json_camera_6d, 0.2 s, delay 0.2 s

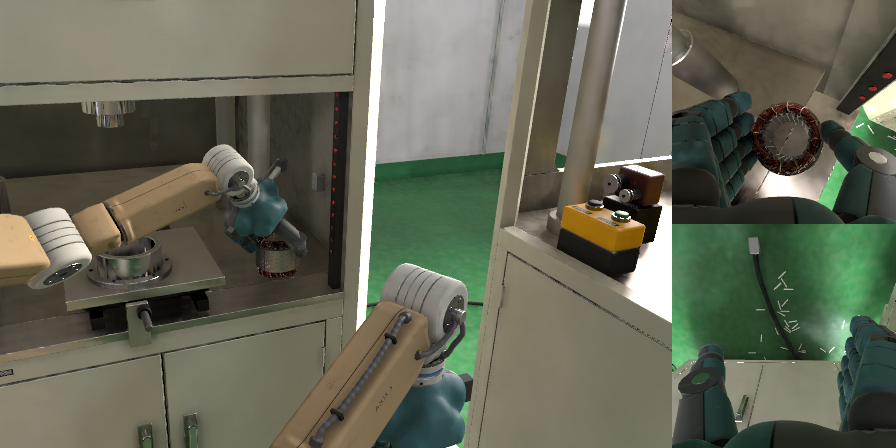R 83 331 761, -4 93 37, -41 -35 84, 156, tips 0 -96 181, 43 93 184, 14 93 184, -14 93 184, -43 93 184. L -128 31 1344, 25 48 84, 81 37 -46, 85, tips 0 61 180, 43 -50 184, 14 -50 184, -14 -50 184, -43 -50 184. Camera 636, 4 -93 -37
{"right": {"position": [0.083, 0.331, 0.761], "rotation": [-0.910, 0.119, -0.398, -0.413, -0.349, 0.841], "gripper": 0.156, "thumb": [0.000, -0.096, 0.181], "index": [0.043, 0.093, 0.184], "middle": [0.014, 0.093, 0.184], "ring": [-0.014, 0.093, 0.184], "little": [-0.043, 0.093, 0.184]}, "left": {"position": [-0.128, 0.031, 1.344], "rotation": [0.532, -0.794, 0.295, 0.808, 0.371, -0.458], "gripper": 0.085, "thumb": [0.000, 0.061, 0.180], "index": [0.043, -0.050, 0.184], "middle": [0.014, -0.050, 0.184], "ring": [-0.014, -0.050, 0.184], "little": [-0.043, -0.050, 0.184]}}

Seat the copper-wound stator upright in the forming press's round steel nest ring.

{"right": {"position": [0.083, 0.331, 0.760], "rotation": [-0.910, 0.119, -0.398, -0.413, -0.348, 0.841], "gripper": 0.156, "thumb": [0.000, -0.096, 0.181], "index": [0.043, 0.093, 0.184], "middle": [0.014, 0.093, 0.184], "ring": [-0.014, 0.093, 0.184], "little": [-0.043, 0.093, 0.184]}, "left": {"position": [-0.139, 0.020, 1.334], "rotation": [0.532, -0.794, 0.295, 0.808, 0.371, -0.458], "gripper": 0.070, "thumb": [0.000, 0.038, 0.178], "index": [0.043, -0.040, 0.183], "middle": [0.014, -0.039, 0.183], "ring": [-0.014, -0.038, 0.183], "little": [-0.043, -0.040, 0.183]}}
